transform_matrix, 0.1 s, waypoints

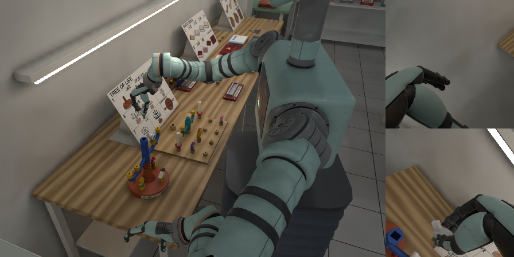R 457 -175 331, -8 1 -100, 97 -23 -8, 9, tips 13 28 105, 17 49 106, 4 51 105. L 349 262 205, 42 0 -91, -91 0 -42, 81, tips 13 10 103, 18 -89 104, 3 -90 105. Base. Camera 178 705 925, 9 -80 -60, -99 -11 0
right matrix: 0.230 0.970 -0.076 0.457 0.973 -0.230 0.012 -0.175 -0.006 -0.076 -0.997 0.331; gripper: 0.009; thumb: 0.013 0.028 0.105; index: 0.017 0.049 0.106; middle: 0.004 0.051 0.105
left matrix: -0.001 -0.908 0.419 0.349 -1.000 0.002 0.002 0.262 -0.002 -0.419 -0.908 0.205; gripper: 0.081; thumb: 0.013 0.010 0.103; index: 0.018 -0.089 0.104; middle: 0.003 -0.090 0.105
base: 0.000 0.000 0.000

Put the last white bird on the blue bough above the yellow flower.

right matrix: 0.231 0.968 -0.098 0.472 0.973 -0.231 0.011 -0.125 -0.012 -0.097 -0.995 0.322; gripper: 0.000; thumb: 0.014 0.044 0.099; index: 0.017 0.038 0.101; middle: 0.004 0.048 0.104
left matrix: -0.001 -0.907 0.420 0.349 -1.000 0.002 0.002 0.262 -0.003 -0.420 -0.907 0.206
base: 0.001 0.000 0.001
